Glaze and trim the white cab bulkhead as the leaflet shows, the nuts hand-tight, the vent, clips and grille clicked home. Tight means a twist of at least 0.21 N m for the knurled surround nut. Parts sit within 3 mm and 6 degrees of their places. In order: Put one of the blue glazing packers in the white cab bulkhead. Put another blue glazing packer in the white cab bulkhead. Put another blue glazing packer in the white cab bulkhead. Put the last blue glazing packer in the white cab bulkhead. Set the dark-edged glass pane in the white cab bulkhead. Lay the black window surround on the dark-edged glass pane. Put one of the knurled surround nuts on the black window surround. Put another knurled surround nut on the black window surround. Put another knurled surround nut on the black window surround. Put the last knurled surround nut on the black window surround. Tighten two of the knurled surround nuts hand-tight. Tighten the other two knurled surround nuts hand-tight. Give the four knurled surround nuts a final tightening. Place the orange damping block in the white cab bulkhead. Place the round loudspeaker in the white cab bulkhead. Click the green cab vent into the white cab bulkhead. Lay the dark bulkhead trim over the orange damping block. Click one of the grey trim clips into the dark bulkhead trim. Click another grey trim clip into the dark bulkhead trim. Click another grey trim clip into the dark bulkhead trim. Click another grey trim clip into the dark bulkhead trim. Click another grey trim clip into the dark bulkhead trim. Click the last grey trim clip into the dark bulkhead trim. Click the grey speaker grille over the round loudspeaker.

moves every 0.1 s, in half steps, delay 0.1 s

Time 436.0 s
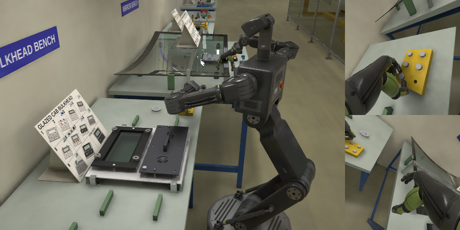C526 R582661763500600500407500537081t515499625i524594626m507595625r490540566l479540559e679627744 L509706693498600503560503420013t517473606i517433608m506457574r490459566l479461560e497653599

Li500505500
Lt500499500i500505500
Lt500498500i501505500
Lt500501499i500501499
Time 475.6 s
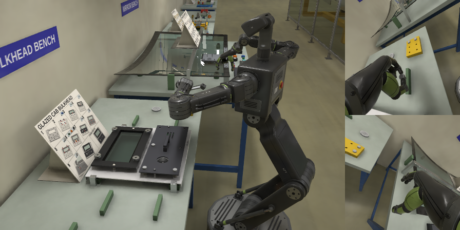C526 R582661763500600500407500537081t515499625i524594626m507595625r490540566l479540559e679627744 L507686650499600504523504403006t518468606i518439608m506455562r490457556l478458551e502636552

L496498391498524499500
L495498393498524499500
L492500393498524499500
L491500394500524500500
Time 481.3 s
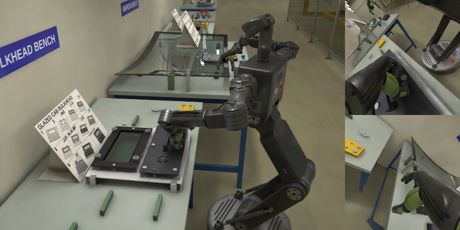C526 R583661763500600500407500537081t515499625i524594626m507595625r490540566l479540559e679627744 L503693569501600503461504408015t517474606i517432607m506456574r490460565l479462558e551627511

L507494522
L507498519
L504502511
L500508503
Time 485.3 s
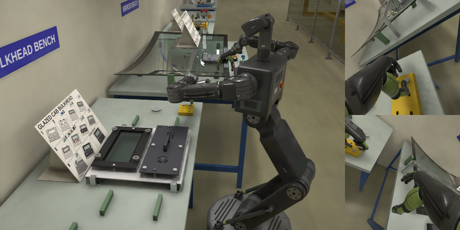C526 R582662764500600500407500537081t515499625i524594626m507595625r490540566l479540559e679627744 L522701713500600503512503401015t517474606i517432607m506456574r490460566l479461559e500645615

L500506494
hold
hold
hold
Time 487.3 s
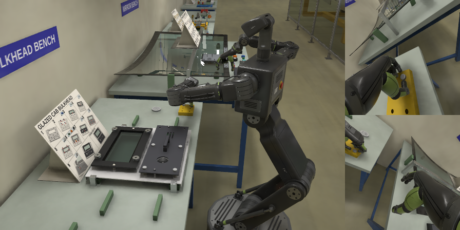C526 R582661763500600500407500537081t515499625i524594626m507595625r490540566l479540559e679627744 L522705711499600504512504401015t517474606i517432607m506456574r490460566l479461559e500648613

L501504496
L501504498
L501504498
hold
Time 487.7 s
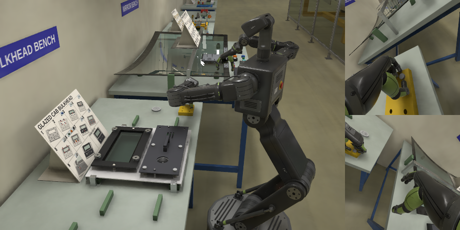C526 R582661763500600500407500537081t515499625i524594626m507595625r490540566l479540559e679627744 L522706711499600504512504401015t517474606i517432607m506456574r490460566l479461559e500649613

hold
Lt500497501i500503501
Lt500496501i500504501
Li500505500
Lt501497500i501505500
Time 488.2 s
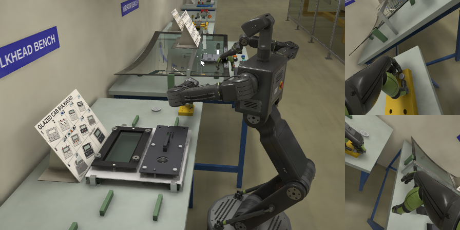C526 R583661763500600500407500537081t515499625i524594626m507595625r490540566l479540559e679627744 L523706711499600504512504401011t517471606i517435608m506456574r490460566l479461559e500649613

Li501505500
Lt501498500i501505500
Lt500501500i500501500
L501500496t500499499i500502498r500500499l500499500
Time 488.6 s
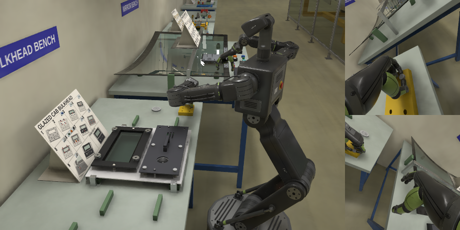C526 R582662763500600500407500537081t515499625i524594626m507595625r490540566l479540559e679627744 L523706711499600504512504401007t518469606i518440608m506456574r490460566l479461559e500649613

L501498496t500497498i500504497m500500497r500500497l501499498
L501492496t501495498i501505497
L503484497m500500497r500500497l501500497
L501486496t500495498i501507497m500500497r500500497
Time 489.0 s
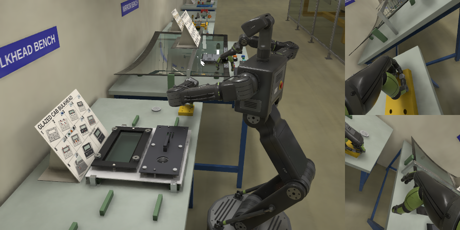C526 R582662763500600500407500537081t515499625i524594626m507595625r490540566l479540559e679627744 L523706711499600504512504401005t518468606i518439608m506456571r490460563l479460557e500649613

Lm500500497r500500497l500500498
L501496498m500500497r500500497l500500498
Lt500496498m500500497r500500497l500500498
hold
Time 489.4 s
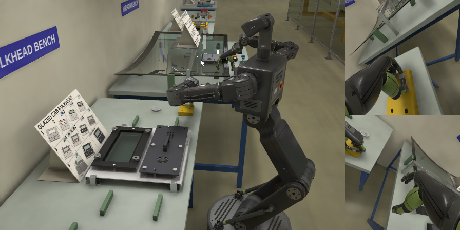C526 R582661763500600500407500537081t515499625i524594626m507595625r490540566l479540559e679627744 L523705711499600504512504401005t518468606i518439608m507456568r490460560l479461554e500648613

Lm500500497r500499498l500499498
L500496497
L500490497
L500484497m500499498r499499499l500499499
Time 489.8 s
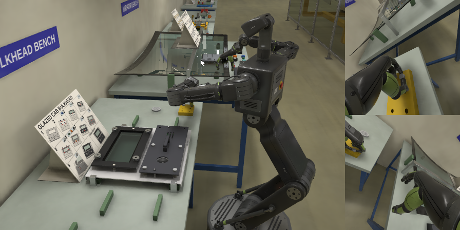C526 R582661763500600500407500537081t515499625i524594626m507595625r490540566l479540559e679627744 L523704711499600504512504401005t518468606i518439608m507456564r491459557l479460552e500648613

L500480497e497484503
L501472496e496478502
L501454496i501508496r500499499l500499499
L493438486
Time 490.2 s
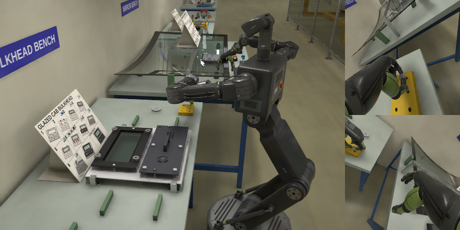C526 R582661763500600500407500537081t515499625i524594626m507595625r490540566l479540559e679627744 L523699711499600504512504401006t518468606i518439608m507455563r490458557l478459551e499645613

L483428464
L473436440498498499500
L464458416498492499500
L459482404500490500500e484486408
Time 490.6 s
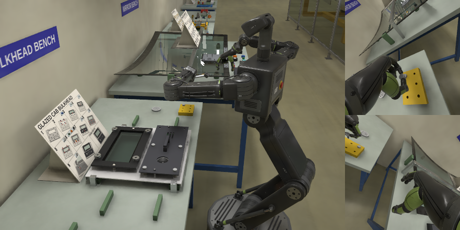C526 R582662763500600500407500537081t515499625i524594626m507595625r490540566l479540559e679627744 L518686702500600504513504401006t518468606i518439608m507455563r490457556l478458551e496638606

L456494401500490500500e489486399
L454498403498492499500
L454500403498492499500
L456500401500492500500
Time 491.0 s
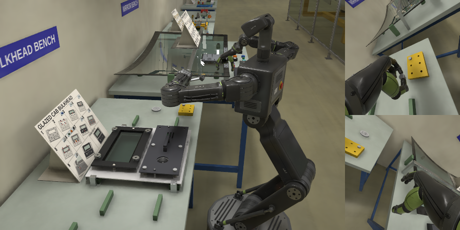C526 R582661763500600500407500537081t515499625i524594626m507595625r490540566l479540559e679628744 L508684681499600504521504402006t518468606i518439608m507455563r490457556l478458551e494635584

L455500398500492500500
L454500397498492499500
L454502400498492499500e535486404
L456502401500494500500
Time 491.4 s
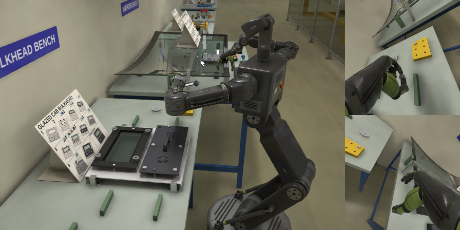C526 R582661763500600500407500537081t515499625i524594626m507595625r490540566l479540559e679628744 L498685659499600504527504404006t518468606i518439608m507455563r490457556l478458551e498635560

L453500404500494500500
L449500403498492499500
L450500404500492500500
L454498403500492500500t499496498r500499500
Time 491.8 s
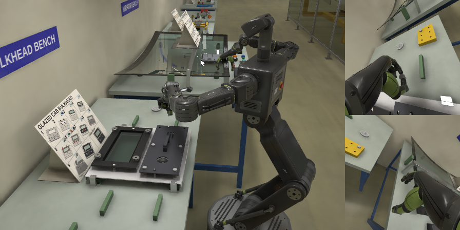C526 R582661763500600500407500537081t515499625i524594626m507595625r490540566l479540559e679628744 L487685638499600504532504405006t518468606i518439608m507455563r490457556l478458551e508633541

L459498407498492499500
L467504422500494500500
L479514451500496500500
L490516475
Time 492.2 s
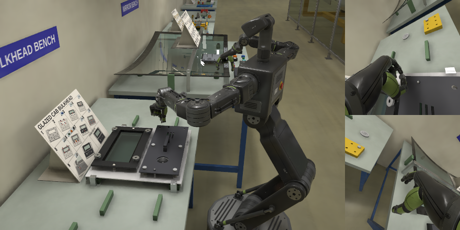C526 R582661763500600500407500537081t515499625i524594626m507595625r490540566l479540559e679628744 L479686620499600504537504407006t518468606i518439608m507455563r490457556l478458551e520632528

L497510492
L498502499
hold
hold
hold
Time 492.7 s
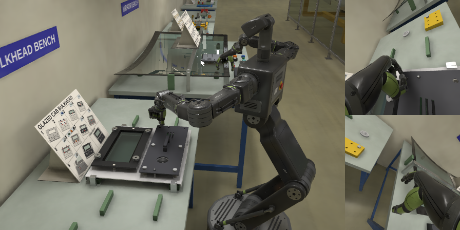C526 R582661763500600500407500537081t515499625i524594626m507595625r490540566l479540559e679628744 L478688618499600504537504407006t518468606i518439608m507455563r490457556l478458551e521632527

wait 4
L502498501
hold
L502500501
hold
hold
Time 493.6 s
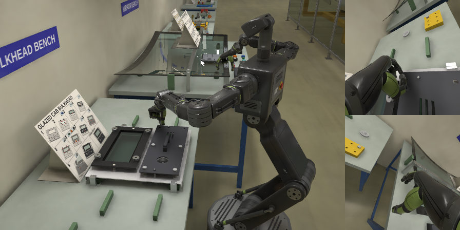C526 R582661763500600500407500537081t515499625i524594626m507595625r490540566l479540559e679628744 L478688618499600504537504407006t518468606i518439608m507455563r490457556l478458551e521632527

hold
L497498497
L494498495
L495502496
L500506497
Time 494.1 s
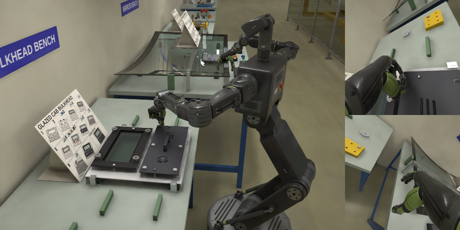C526 R582661763500600500407500537081t515499625i524594626m507595625r490540566l479540559e679628744 L477688618499600504537504407006t518468606i518439608m507455563r490457556l478458551e521632528

L501508498
L501508498
L501508498
L501508498
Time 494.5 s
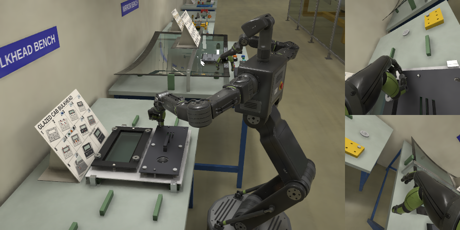C526 R582661763500600500407500537081t515499625i524594626m507595625r490540566l479540559e679628744 L477690618499600504537504407006t518468606i518439608m507455563r490457556l478458551e521632528

L498506499
L498508499
L500508500
L501508498
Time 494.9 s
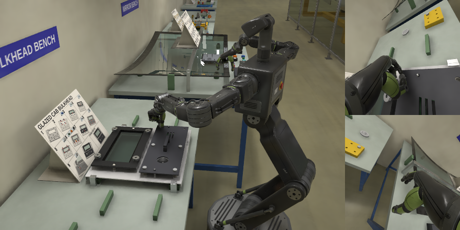C526 R583661763500600500407500537081t515499625i524594626m507595625r490540566l479540559e679628744 L477692618499600504537504407006t518468606i518439608m507455563r490457556l478458551e521632528

L500508497
L501508498
L501506498
hold
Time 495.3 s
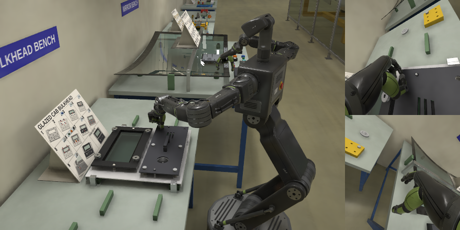C526 R582661763500600500407500537081t515499625i524594626m507595625r490540566l479540559e679628744 L477694618499600503537503407006t518468606i518439608m507455563r490457556l478458551e520633528

hold
hold
Lt499498499i501505498
Lt500499500i500501500
Lt500502500i500498500
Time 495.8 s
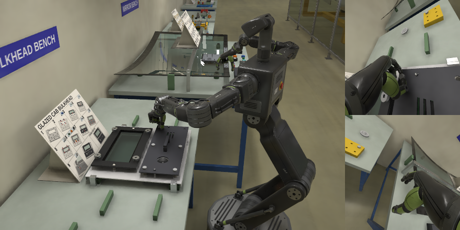C526 R583661763500600500407500537081t515499625i524594626m507595625r490540566l479540559e679628744 L478694618499600503537503407006t517468606i518439608m507455563r490457556l478458551e520633528

Lt500504501i500496500
Lt499506500i499494499m500501502r500501501l500501501
Li499495499m500501506r500500503
Lt500502500m500502507r500501504l500501504
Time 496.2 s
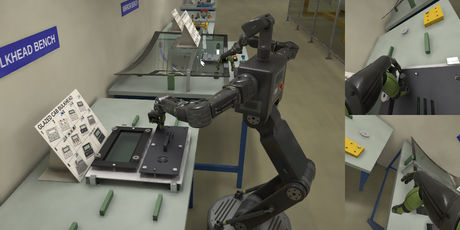C526 R582661763500600500407500537081t515499625i524594626m507595625r490540566l479540559e679628744 L477694618499600503537503407013t517473607i517434608m507456564r490457557l478458551e520633528

Li500499500m500501507r500501503l501503505
Lm500500505r500502506l501502506
Lm500499504
L501494498r500501504l500499503
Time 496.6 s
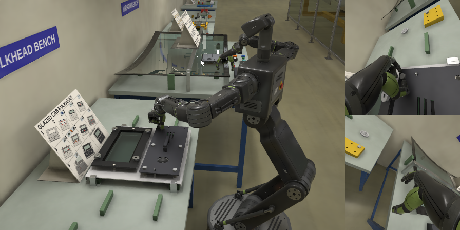C526 R582661763500600500407500537081t515499625i524594626m507595625r490540566l479540559e679628744 L477694618499600504537504407014t517474607i517432608m507457572r490459563l478461557e520633528

L501484498l500500502
L499480502r500500501
L498484509r500500501
L495490515
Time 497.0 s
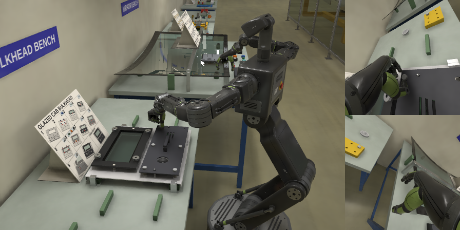C526 R582661763500600500407500537081t515499625i524594626m507595625r490540566l479540559e679628744 L477692618499600504537504407015t517474607i517432608m507456574r490460565l478461560e521633528

L492496519
L492500519
L495502512
L500506503
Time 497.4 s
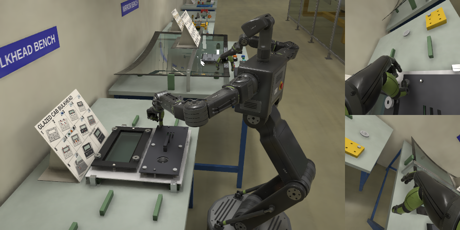C526 R582661763500600500407500537081t515499625i524594626m507595625r490540566l479540559e679628744 L476691622499600503537503407015t517474607i517432608m507456574r490460566l478461560e518633531

L501508498
L501506498
L501504498
L503504500
